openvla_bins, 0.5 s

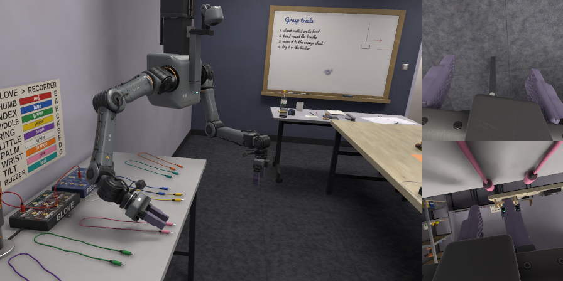R -164 277 1103, 84 54 8, 10 -28 95, 31. L 257 208 1752, -5 96 29, -41 24 -88, 94. Base. Camera 1436, 5 -96 -29

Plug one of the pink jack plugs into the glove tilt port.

127 146 134 128 128 128 70 128 128 128 128 128 128 255 128 128 128
